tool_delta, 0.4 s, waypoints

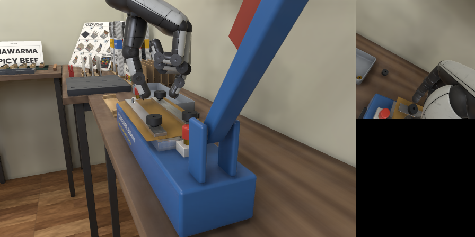R -36 103 508, -1 100 -1, 98 1 18, 17, tips 22 39 177, 22 95 178, 9 61 105, -14 57 94, -30 56 85. Base. Camera 205, 0 31 95, 100 0 0

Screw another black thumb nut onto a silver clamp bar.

R499499499498501448499t500500500i500499500m500500500r500500500l500500500 B500500500
